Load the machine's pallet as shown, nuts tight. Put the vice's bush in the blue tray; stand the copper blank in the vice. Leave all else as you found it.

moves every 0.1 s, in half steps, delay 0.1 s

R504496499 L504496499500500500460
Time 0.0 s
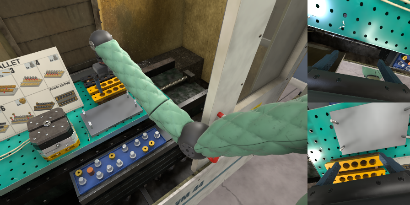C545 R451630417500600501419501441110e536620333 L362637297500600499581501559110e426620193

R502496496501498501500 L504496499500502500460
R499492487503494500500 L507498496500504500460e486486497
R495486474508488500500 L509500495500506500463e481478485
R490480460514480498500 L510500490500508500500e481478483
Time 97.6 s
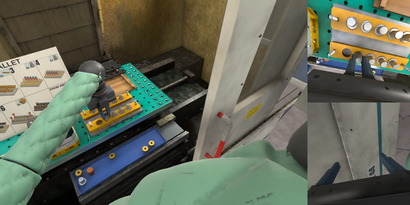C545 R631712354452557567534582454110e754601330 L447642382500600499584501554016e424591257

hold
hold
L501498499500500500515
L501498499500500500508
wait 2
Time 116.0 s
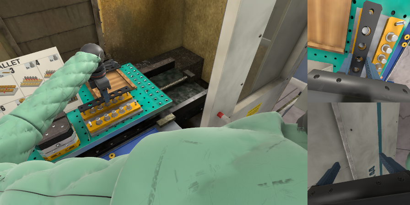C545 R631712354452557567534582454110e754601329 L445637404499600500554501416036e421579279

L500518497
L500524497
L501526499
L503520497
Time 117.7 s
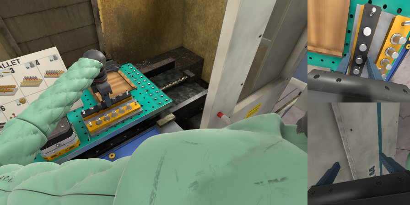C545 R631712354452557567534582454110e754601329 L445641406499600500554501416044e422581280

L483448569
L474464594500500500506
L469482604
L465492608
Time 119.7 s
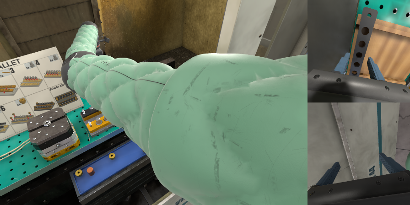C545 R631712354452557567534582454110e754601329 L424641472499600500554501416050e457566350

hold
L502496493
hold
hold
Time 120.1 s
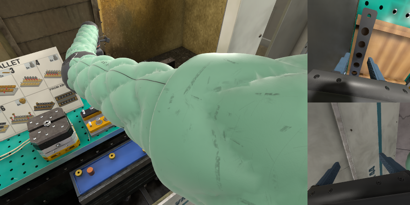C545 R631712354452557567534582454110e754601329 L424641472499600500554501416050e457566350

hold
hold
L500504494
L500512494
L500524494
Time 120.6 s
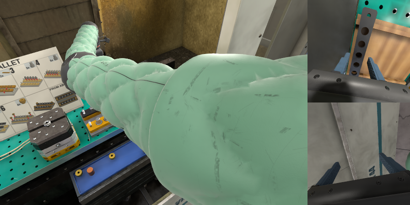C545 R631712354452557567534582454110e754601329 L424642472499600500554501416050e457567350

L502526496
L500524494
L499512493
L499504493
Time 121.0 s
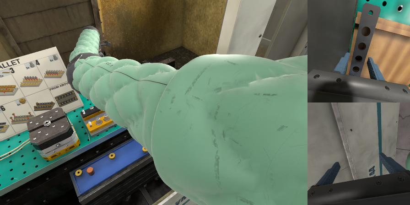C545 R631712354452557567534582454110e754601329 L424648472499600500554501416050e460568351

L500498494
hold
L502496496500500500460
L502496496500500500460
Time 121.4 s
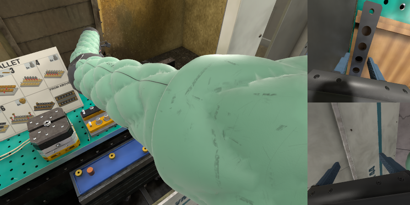C545 R631712354452557567534582454110e754601329 L424648472499600500554501416050e460568352

L502496496500500500460
L500496494500500500464
hold
hold
hold
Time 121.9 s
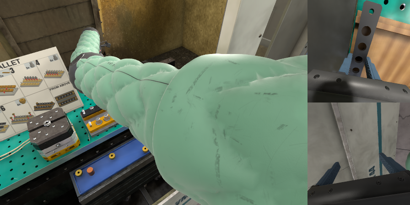C545 R631712354452557567534582454110e754601329 L424648472499600500554501416036e460568352

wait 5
L500484492
L500468489
L503440486
L508416479e465482475
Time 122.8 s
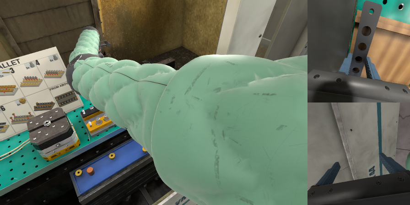C545 R631712354452557567534582454110e754601329 L424645471499600500554500416036e456568348

L514406459e445486451
L521410438e437496433
L529428420e438506421
L535444409e443510419
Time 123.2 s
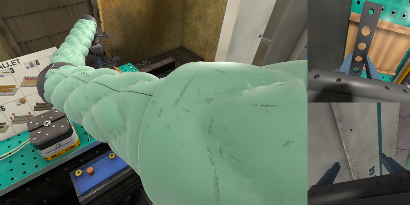C545 R631712354452557567534582454110e754601329 L427628462498600500554501416036e440568332

L536460402e448516414
L539470399e455518415
L542480396e460518414
L541486395e464516416
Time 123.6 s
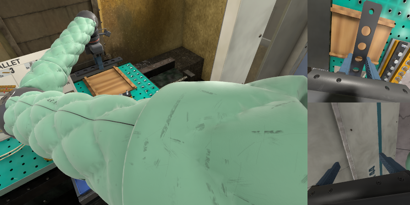C545 R631712354452557567534582454110e754601329 L435621442498600500554501416036e429571312

L539496393e469516416
L539504393e474516417
L539510393e477516417
L539514396e479514417
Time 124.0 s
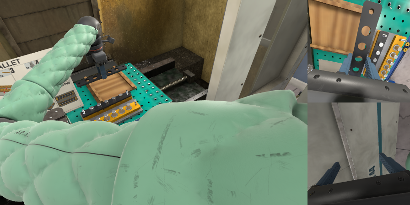C545 R631712354452557567534582454110e754601329 L443621421498600500554501416036e422574292

L539518396e482512418
L539522399e486510422
L536530405500500500500e490510426
L533534413e493510435
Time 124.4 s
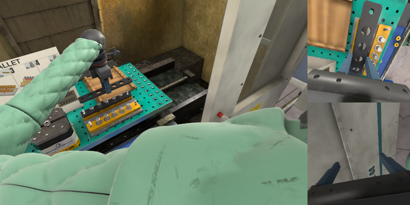C545 R631712354452557567534582454110e754601329 L451626400499600500554501416036e418576275

L526534431e497510450
L518532450e499508465
L511524473
L507516485
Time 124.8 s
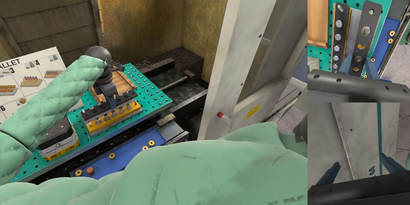C545 R631712354452557567534582454110e754601329 L456634387499600500554501416036e418578265

L504504493
hold
hold
hold
hold
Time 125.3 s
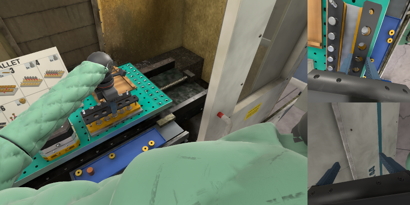C545 R631712354452557567534582454110e754601329 L456636386499600500554501416036e418578265

hold
L501496501
L501496504
hold
L501494499
hold
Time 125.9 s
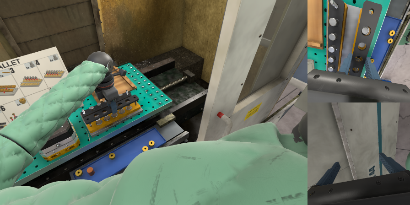C545 R631712354452557567534582454110e754601329 L456636387499600500554501416036e418578265

hold
L501496499
L501500499
L503504500
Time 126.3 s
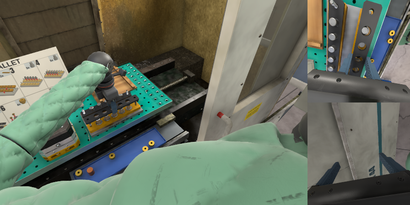C545 R631712354452557567534582454110e754601329 L456637387499600500554501416036e418578265

L503508500
L501512499
L501518499
L501522499
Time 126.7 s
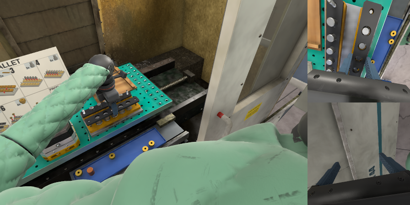C545 R631712354452557567534582454110e754601329 L456640387499600500554501416036e419580265

L501526499
L500520500
L501512499
hold
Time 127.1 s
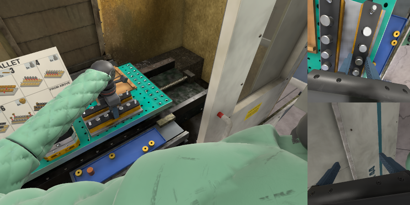C545 R631712354452557567534582454110e754601329 L456645387499600500554501416036e420582266

L503498497
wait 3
L501502499500500500514
L501502499500500500508
hold
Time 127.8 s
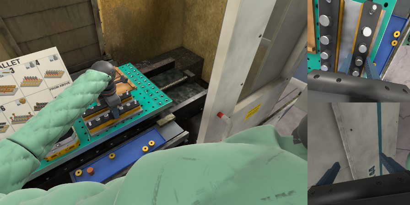C545 R631712354452557567534582454110e754601329 L457645387499600500554501416036e420582266

hold
L500494497
L500482497500498500500
L500464492500492500500
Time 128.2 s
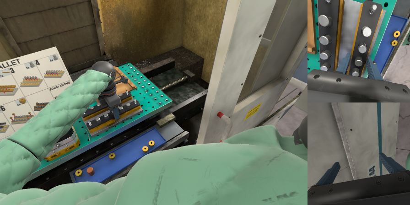C545 R631712354452557567534582454110e754601329 L457645387499600500554501416044e420582266

L500444480500478500500
L498442460500462500500
L494458439500450500500
L493484426500444500494
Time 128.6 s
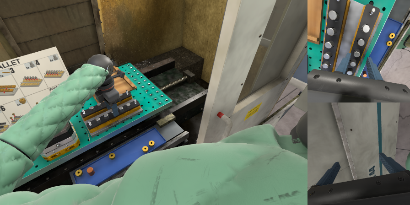C545 R631712354452557567534582454110e754601329 L456636384499600500567501425044e418579262

L492506425500440500500
L493522429500438500500
L494532439500438500500
L496540446500438500500e504500452
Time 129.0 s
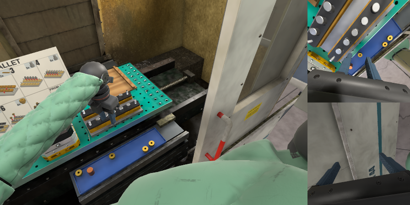C545 R631712354452557567534582454110e754601329 L454638367499600500593501464038e417577244

L495548455500438500500
L498554460500438500500
L499562465500436500500
L499564473500440500500
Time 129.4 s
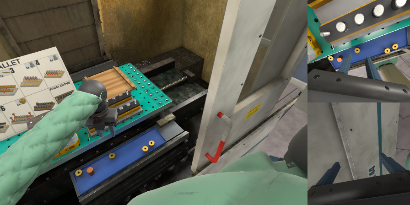C545 R631712354452557567534582454110e754601330 L452649358499600499600501509038e419579236

L501568477500442500500
L500564483500450500500
L502560487500462500500
L502546493500474500500
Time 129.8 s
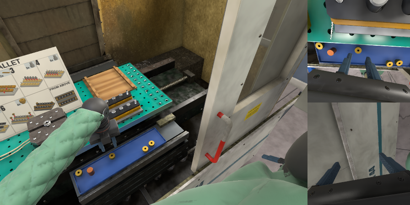C545 R631712354452557567534582454110e754601330 L451661354500600499590501543038e422584233

L502530496500486500500
L501518499501494501500
hold
hold
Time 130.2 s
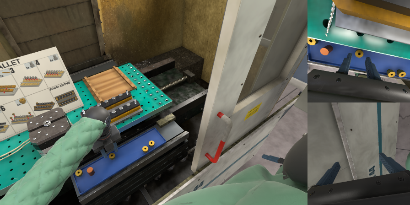C545 R631712354452557567534582454110e754601330 L451669353500600499584501555038e425588233

L501496499
hold
L501500499
L503508497
L503518497
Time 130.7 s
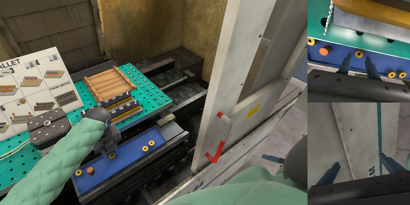C545 R631712354452557567534582454110e754601330 L451670353500600499584501554038e425588233

L503524497
L500524497
L500518497
L501510499
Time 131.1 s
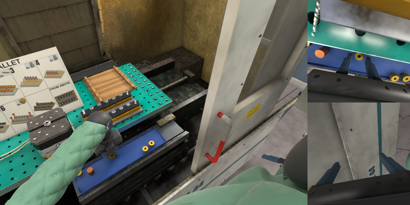C545 R631712354452557567534582454110e754601330 L452674353500600499584501554038e426590233

hold
hold
L501496499500500500462
hold
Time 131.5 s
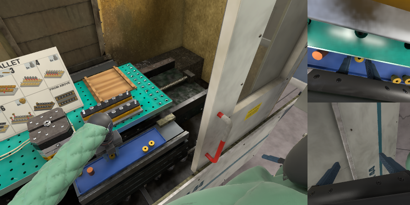C545 R631712354452557567534582454110e754601330 L452676353500600499584501554038e426591233

L501498499
hold
hold
hold
L501484499500498500500
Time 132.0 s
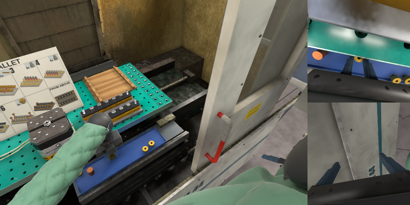C545 R631712354452557567534582454110e754601330 L451676353500600499584501554026e426591233

L501466499500494500500
L497434500500474500500e487480498
L494410503500452500500e486476500
L487392510500426500500
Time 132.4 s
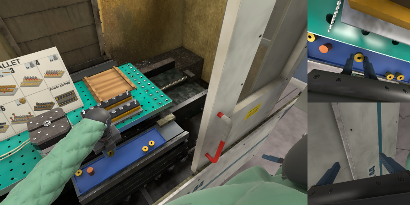C545 R631712354452557567534582454110e754601330 L451667353500600499576501565026e425588232

L484392515500408500500
L477398525499396499500
L469404537500390500500
L461422549500394500500
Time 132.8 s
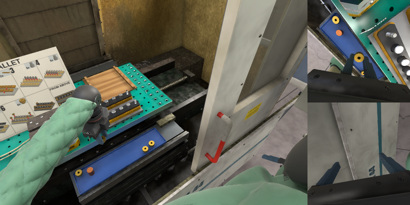C545 R631712354452557567534582454110e754601330 L446643357501600499510501600026e424587234

L455430557500392500500e509528558
L447440567500390500500e511532572
L446448574499392501500e515536582
L442464578500398503500e521538588
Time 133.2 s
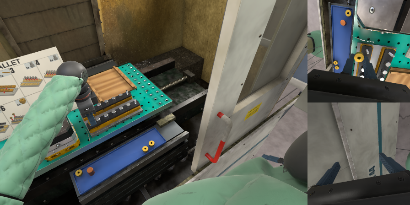C545 R631712354452557567534582454110e754601330 L435631370502600500437502578026e426593247

L442482578500408503500e523536588
L446500568501428501500e521528577
L456512553501450501500
L468514533500474503500
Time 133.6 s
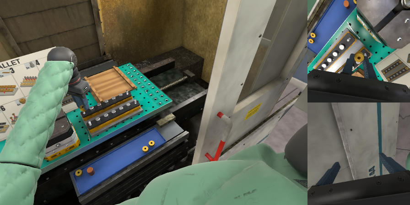C545 R631712354452557567534582454110e754601330 L426630383502600500407502538026e429598259

L483512517500490503500
L493506507
hold
hold
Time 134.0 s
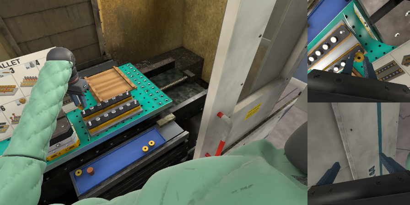C545 R631712354452557567534582454110e754601329 L422632387501600500405501530026e431600265

hold
L499500499
L499504499
L500506500
L501508499
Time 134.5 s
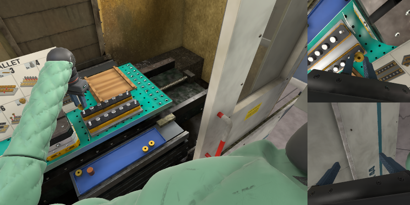C545 R631712354452557567534582454110e754601329 L422633387501600500405501530026e431600265

L501506499
L501506499
hold
hold
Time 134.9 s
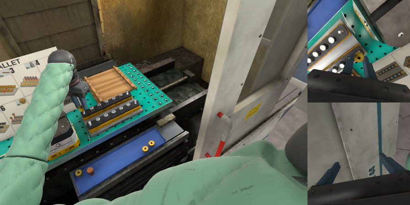C545 R631712354452557567534582454110e754601330 L422635387501600500405501530026e431601265

hold
L501504499
L503512497
L502514496
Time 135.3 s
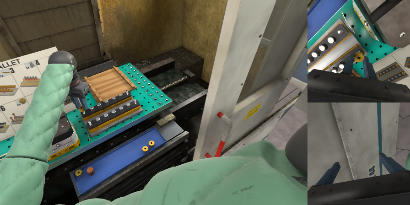C545 R631712354452557567534582454110e754601330 L422636387501600500405501530026e431601265

L502512496500508500500
L503506497501546499500
L503504497500588500500
L503504494500612500500e470458498
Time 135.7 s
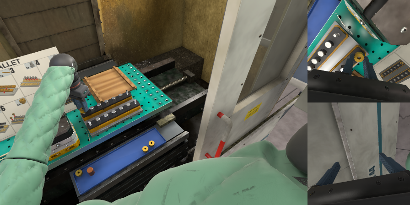C545 R631712354452557567534582454110e754601330 L422638387501600500419501558026e430599263

L503504494500616500500
L502502496500616500500
L502502496499618501500
L500502494500616500500
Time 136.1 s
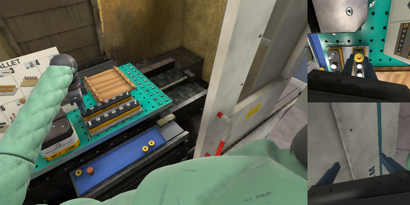C545 R631712354452557567534582454110e754601330 L422638387501600499489501599026e424590262

L500502494500616500500e480464500
L500502494500618500500
L500502494500616500500
L500502494500616500500
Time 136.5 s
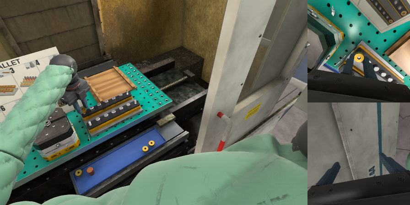C545 R631712354452557567534582454110e754601329 L421638388500600499565501576026e420583261

L499502496501618501500
L499502496501616501500
L499502496500618500500e486472505
L500502497499616501500
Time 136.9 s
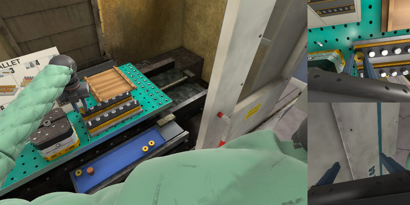C545 R631712354452557567534582454110e754601330 L422638388499600500600501502026e417578261

L500500497499618501500
L499500499500618500500
L500500500500618500500
L500500500500616500500
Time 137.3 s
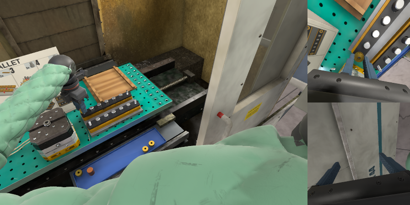C545 R631712354452557567534582454110e754601330 L422638388499600500576501435026e416574261

L501500501500618500500e493478513
L501500501500616500500
L501500501500616500500
L501500501501614501500
